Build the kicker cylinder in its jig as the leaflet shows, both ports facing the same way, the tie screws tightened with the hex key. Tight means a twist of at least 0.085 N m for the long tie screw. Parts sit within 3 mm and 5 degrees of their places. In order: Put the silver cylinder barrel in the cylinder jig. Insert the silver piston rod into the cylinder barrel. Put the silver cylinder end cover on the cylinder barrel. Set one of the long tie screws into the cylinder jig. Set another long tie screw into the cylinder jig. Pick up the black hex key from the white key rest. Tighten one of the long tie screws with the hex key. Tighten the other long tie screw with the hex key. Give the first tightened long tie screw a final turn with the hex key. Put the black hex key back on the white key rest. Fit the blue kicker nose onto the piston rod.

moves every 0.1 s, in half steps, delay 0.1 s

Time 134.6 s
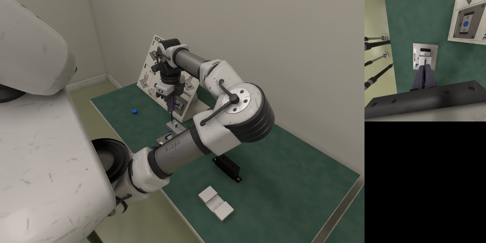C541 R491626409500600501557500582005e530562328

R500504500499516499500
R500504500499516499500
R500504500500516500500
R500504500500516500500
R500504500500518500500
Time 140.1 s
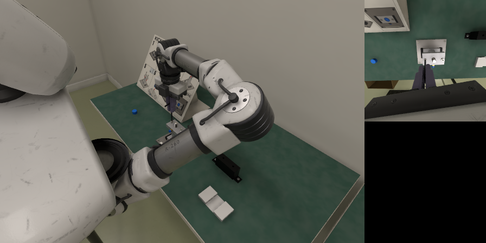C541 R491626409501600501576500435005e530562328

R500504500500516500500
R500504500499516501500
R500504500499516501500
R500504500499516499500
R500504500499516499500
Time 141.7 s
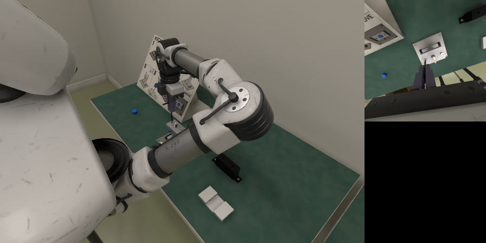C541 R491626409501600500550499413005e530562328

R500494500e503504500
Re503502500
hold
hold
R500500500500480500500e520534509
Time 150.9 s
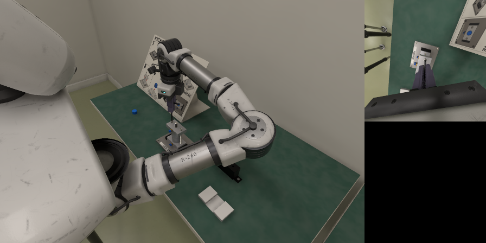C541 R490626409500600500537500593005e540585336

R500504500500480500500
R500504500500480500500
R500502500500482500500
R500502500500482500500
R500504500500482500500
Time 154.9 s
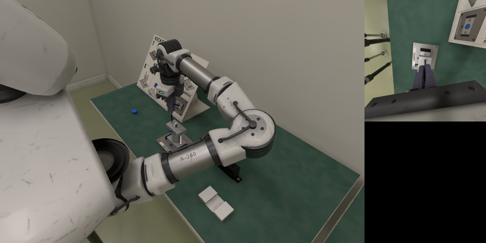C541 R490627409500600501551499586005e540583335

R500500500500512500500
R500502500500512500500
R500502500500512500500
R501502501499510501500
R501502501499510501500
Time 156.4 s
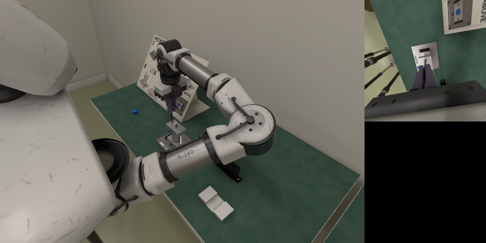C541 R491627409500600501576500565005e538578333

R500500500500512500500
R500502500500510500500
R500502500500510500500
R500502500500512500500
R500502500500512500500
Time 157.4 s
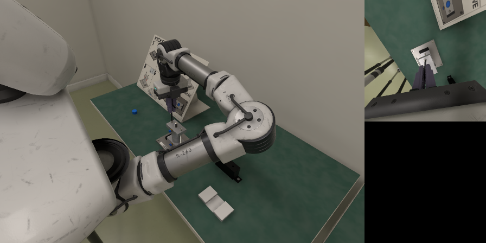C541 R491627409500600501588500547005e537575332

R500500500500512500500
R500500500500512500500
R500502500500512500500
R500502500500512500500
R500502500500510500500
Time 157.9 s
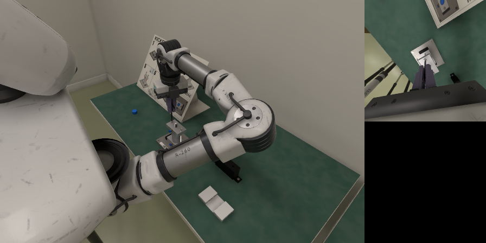C541 R491627409500600501593499537005e536573331

R500502500500510500500
R500500500500512500500
R500500500500512500500
R500502500500512500500
R500502500500512500500
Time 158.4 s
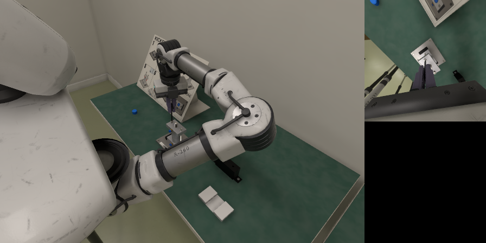C541 R491627409500600501596499527005e535572331

R500502500500510500500
R500502500500510500500
R500500500500512500500
R500500500500512500500
R500502500500512500500
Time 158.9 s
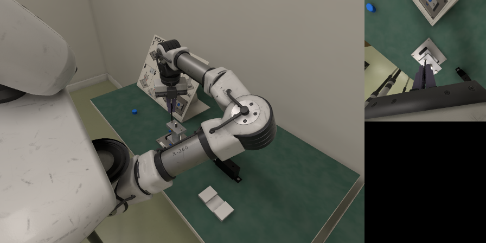C541 R491627409500600501599499516005e535570330

R500502500500512500500
R500502500500510500500
R500500500500510500500
R500500500500512500500
R500500500500512500500
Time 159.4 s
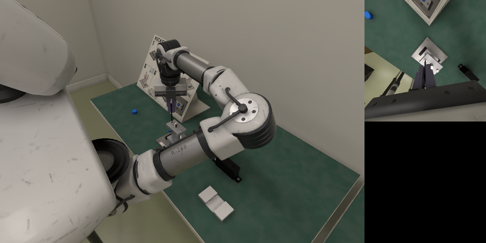C541 R491627409500600501600500506005e534569329

R500502500500512500500
R500502500500512500500
R500502500500512500500
R500502500500510500500
R500500500500510500500
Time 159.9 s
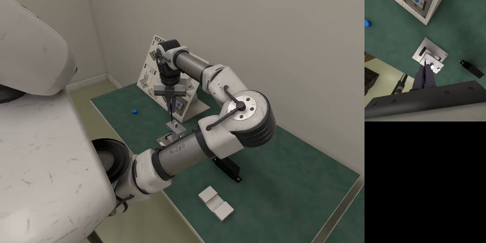C541 R491627409501600501600499494005e533567329

R500500500500512500500
R500502500500512500500
R500502500500512500500
R501502501499508501500
hold
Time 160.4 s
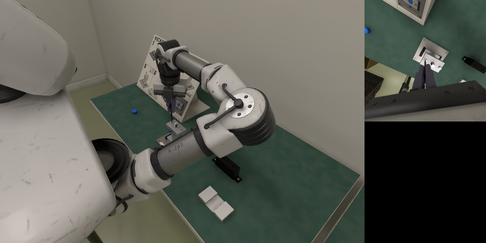C541 R491627409501600501599499483005e532565329

hold
hold
hold
hold
R500504500
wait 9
R500506500
hold
hold
R500508500500500500500
R500508500500508500500
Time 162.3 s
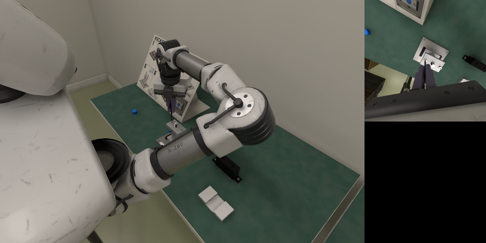C541 R491627409500600501598500482005e532565329

R500508500500522500500
R500508500500530500500
R500508500500532500500
R500508500500534500500
R500508500500534500500
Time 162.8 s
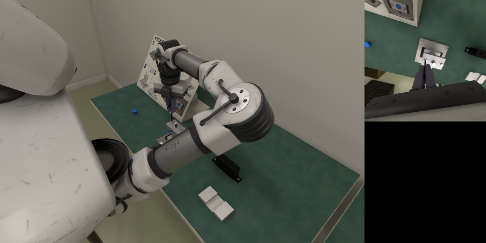C541 R491627409501600501592500460005e530562328

R500508500500534500500
R500506500500534500500
R501508501499534501500
R501508501499534501500
R500508500500534500500
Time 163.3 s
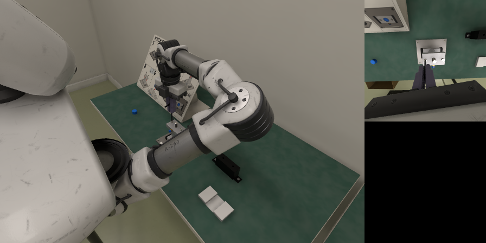C541 R491627409500600500574500433005e529562328

R501508499500534500500
R501508499500532500500
R501508499500532500500
R500508500499534499500
R500508500499534499500
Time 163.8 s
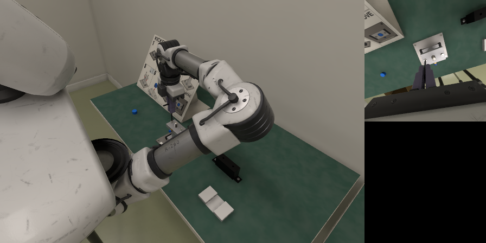C541 R491627409501600501550500413005e530562328

R500508500500534500500
R500508500500534500500
R500506500499534501500
R500508500499534501500
R500508500500534500500
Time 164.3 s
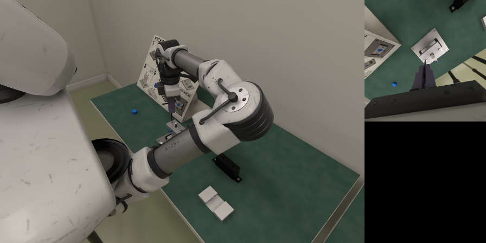C541 R491627409501600500520500402005e529562328

R501508499500534500500
R501508499500534500500
R501508499500534500500
R500508500500532500500
R501508499499532501500
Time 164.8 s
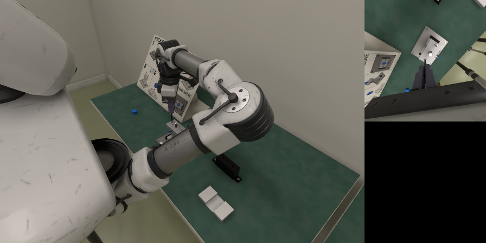C541 R491627409501600500488501401005e529562328

R501508499499534501500
R500508500499534499500
R500502500499524499500
R500498500500508500500
R500498500500496500500
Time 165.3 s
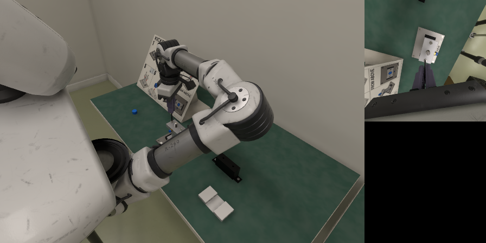C541 R490627409501600500463500407005e529562328

R500498500500490500500
R500496500500492500500
R500496500
R500494500
R500494500
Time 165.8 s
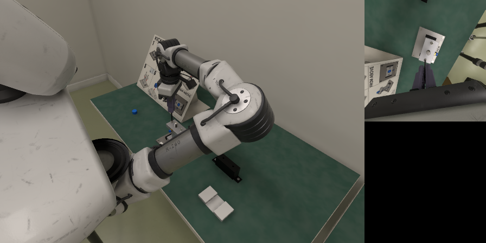C541 R490626409501600500468500405005e530563328

R500496500
hold
hold
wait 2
Re506508503
hold
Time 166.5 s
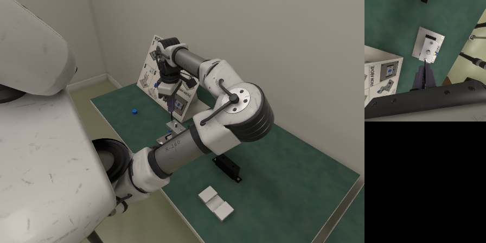C541 R491625409501600500468500405005e530562328

R500500500500494500500e513520507
R500500500500462500500e538566522
R500500500500428500500e552602536
R501502501499414499500
R500502500499410499500e519556526
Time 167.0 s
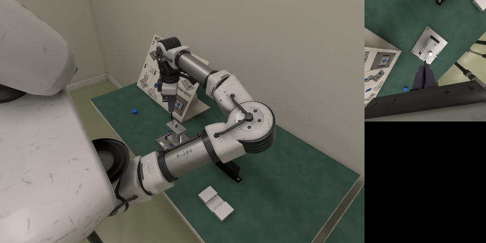C541 R491625409500600500504500400005e537576332

R500500500500410500500
R500500500500410500500
R501500501500410500500e504514507
R500500500500410500500e501506504
R500500500500410500500e501506501
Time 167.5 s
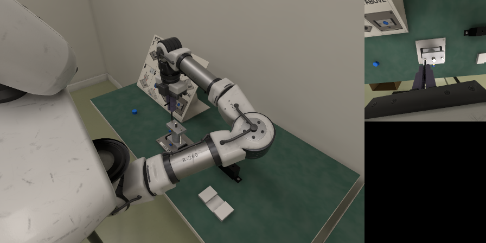C541 R491625409501600500578500437005e541587337

R500500500500410500500e500502500
R499498501500410500500e500500500
R497498500500410500500e501504501
R500500500500410500500e500496497
R500502500500410500500e500498497
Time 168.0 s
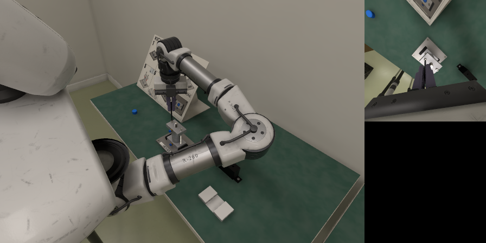C541 R490625409500600501598500517005e541588337

R500500500500410500500e499494496
R500500500500410500500
R500500500500410500500e500500500
R500502500500410500500e500500500
R500500500500410500500e499494499
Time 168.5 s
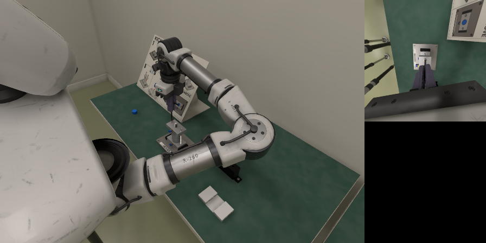C541 R491625410500600501552500586005e541588337

R499500499500410500500e501502499
R500500500500410500500e500506506
R500500500500410500500e500502503
R500500500500410500500e499498501
R500500500500410500500e499494499
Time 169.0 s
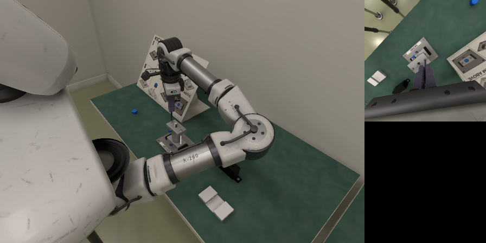C541 R490625409499600500470499595005e541588337

R500500500500410500500e499496499
R501500499500410500500e497492497
R501500499500408500500
R500500500500416500500e499498501
R500502500500448500500
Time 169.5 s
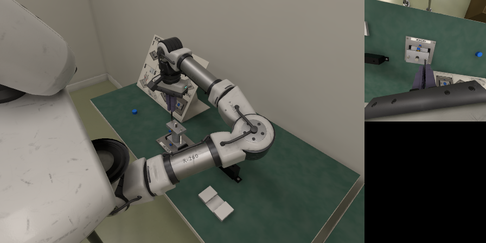C541 R490625409499600500408499540005e541588337

R500500500499482499500e497488497
hold
R500500500500500500500
hold
hold
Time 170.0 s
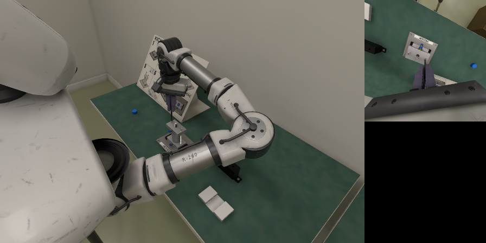C541 R490625409500600499403500525005e541586337

hold
R500502500
R500504500
R500506500
hold
R500504500
R500506500
hold
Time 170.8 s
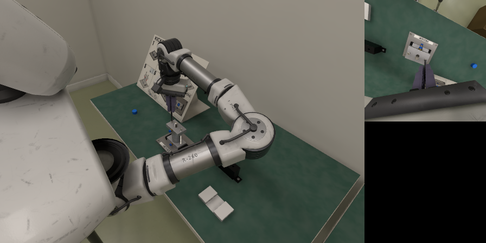C541 R490626409500600500403500526005e541587337

hold
R500504500
hold
hold
R500500500
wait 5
R500502500
R500504500
hold
R500506500500504500500
R500504500500510500500
R500504500500514500500
R500504500500516500500
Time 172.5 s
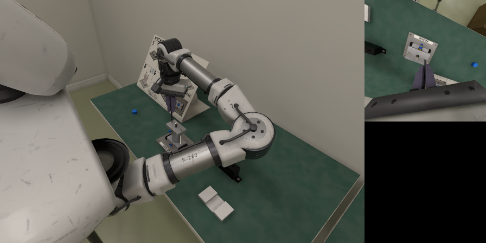C541 R490626409500600500404500529005e541586337

R500504500500516500500
R500504500500516500500
R500504500500518500500
R500504500500518500500
R500504500500516500500
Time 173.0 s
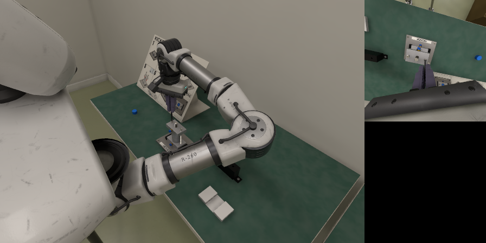C541 R490626409500600500410500543005e540584336

R500504500500516500500
R500504500500516500500
R500504500500516500500
R500504500500516500500
R501504501499516501500
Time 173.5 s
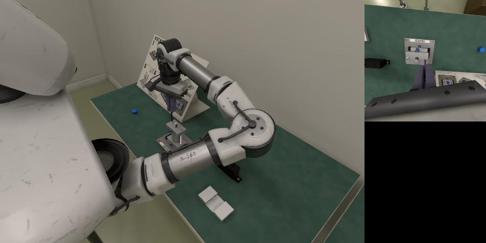C541 R490626409500600500417500556005e540583335

R501504501499516501500
R500504500500518500500
R500504500501518499500
R500504500500516500500
R500504500500516500500
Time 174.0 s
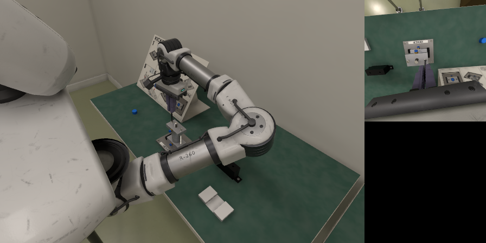C541 R490626409500600500427500568005e539581334

R500504500500516500500
R500504500500516500500
R500502500500516500500
R500504500500516500500
R500504500500518500500
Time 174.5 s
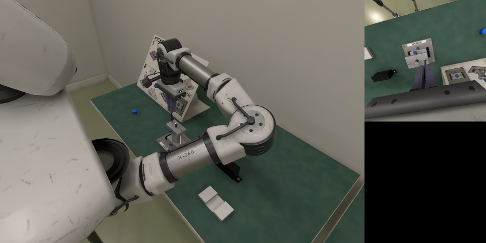C541 R490626409500600500438500578005e539579333

R500504500500518500500
R500504500500516500500
R500504500500516500500
R500504500500516500500
R500504500500516500500
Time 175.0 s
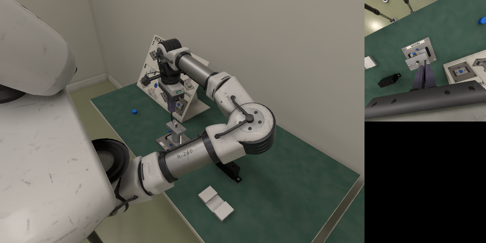C541 R490626409500600500451499587005e538577332

R500504500500516500500
R500504500500516500500
R500504500500516500500
R501504501499516501500
R501504501499516501500
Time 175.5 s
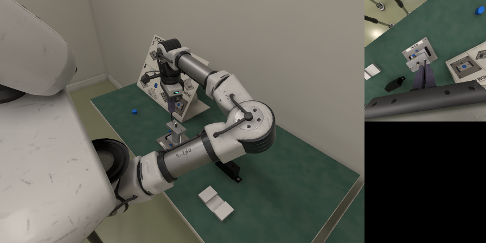C541 R490626409500600501464499593005e537575332

R500504500500518500500
R500504500501518499500
R500504500500516500500
R500504500500516500500
R500504500500516500500
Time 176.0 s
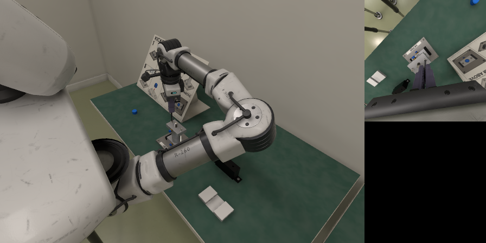C541 R490626409499600500479499598005e536573331

R500502500500516500500
R500504500500516500500
R500504500500516500500
R500504500500516500500
R500504500500518500500
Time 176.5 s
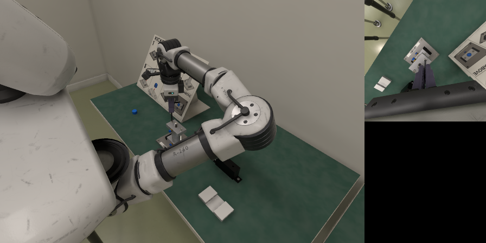C541 R490626409500600501494499600005e535571330

R500504500500518500500
R500504500500516500500
R500504500500516500500
R500504500500516500500
R500504500500516500500
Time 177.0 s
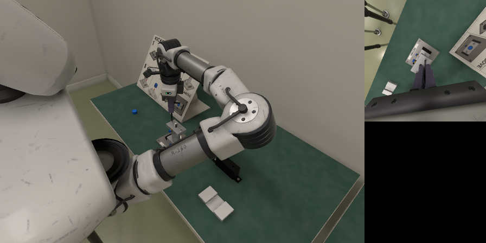C541 R490626409500600501510499600005e534569329

R500504500500516500500
R500504500500516500500
R500504500500516500500
R500504500500516500500
R500504500500516500500
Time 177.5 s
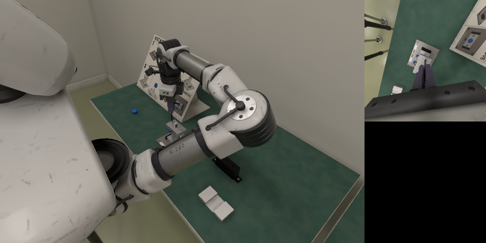C541 R490626409500600501525499597005e533566329

R500504500500516500500
R501504501499516501500
R501504501499516501500
R500504500500516500500
R500504500501518499500
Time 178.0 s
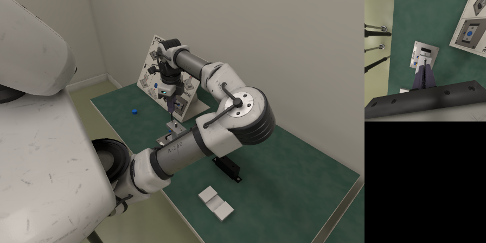C541 R491626409499600500539500592005e531565328

R500504500500518500500
R500504500500512500500
hold
hold
hold
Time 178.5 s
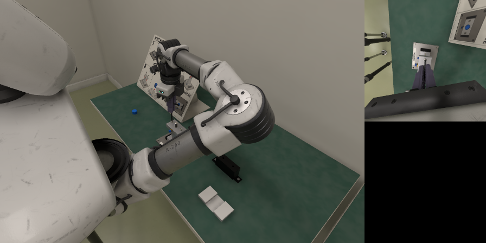C541 R490626409500600501550499587005e530563328

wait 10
R500506500
hold
hold
hold
R500508500
R500508500500504500500
R500508500500524500500
R500508500500546500500
R500508500500556500500
R501508501499556501500
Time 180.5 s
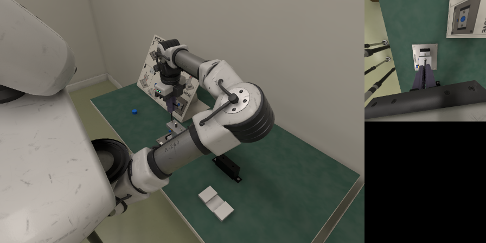C541 R490626409500600501568499573005e530562327

R501508501499556501500
R500508500500558500500
R501508499501558499500
R501508499500558500500
R500508500500558500500
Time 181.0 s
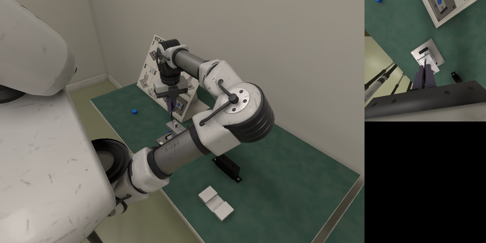C541 R491626409500600502596499528005e530562327

R500508500499556499500
R500508500499556499500
R503508500499558501500
R501508501499558501500
R500508500500558500500
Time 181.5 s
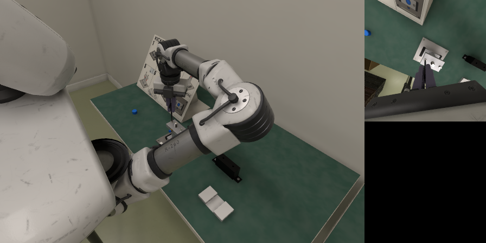C541 R491626409500600501597500475005e530562328

R500508497501558499500
R501508499500558500500
R501508499499556501500
R500508500497556500500
R500508500499558499500
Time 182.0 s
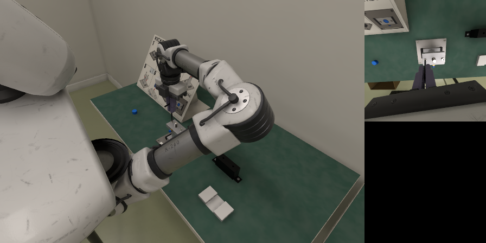C541 R491626409500600501571500429005e530562327

R501508499500558500500
R500508500500558500500
R500508500500556500500
R500508500500556500500
R501508499499558501500
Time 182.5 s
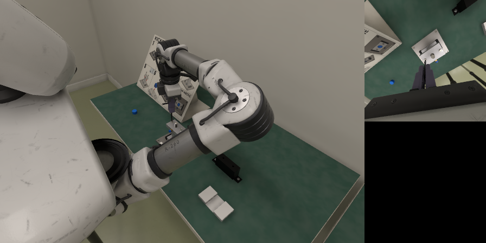C541 R491626409501600501525500403005e529562328

R501508499499558501500
R500508500500558500500
R500508500499558499500
R500506500499552499500
R500500500500530500500
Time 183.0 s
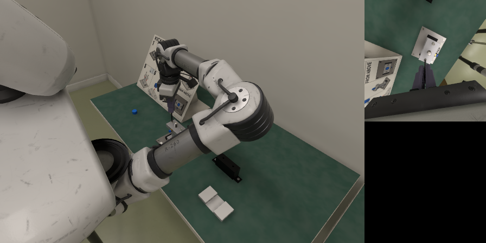C541 R490626409501600500472500404005e529562328

R500498500500504500500
R500498500500492500500
R500498500500492500500
R500496500
R500494500500498500500
